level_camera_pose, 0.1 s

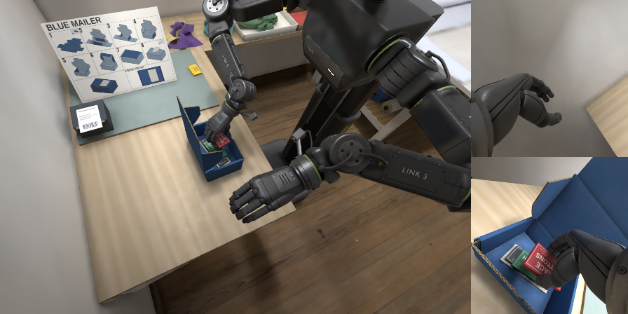R 4 707 470, 0 100 0, -79 0 -61, 47, tips 11 8 104, 18 67 105, 3 68 105, -11 67 102, -23 64 92. L 55 424 135, -46 86 -21, 78 51 36, 31, tips 13 -18 104, 18 -62 105, 3 -61 105, -11 -62 102, -23 -63 92. Base. Camera 1597, 8 87 48, 100 -9 0
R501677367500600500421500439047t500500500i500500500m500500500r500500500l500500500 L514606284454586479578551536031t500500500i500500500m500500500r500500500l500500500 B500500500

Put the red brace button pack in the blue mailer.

R498683367500600500421500439032t502519498i500488498m500498500r500497500 Lm500499500
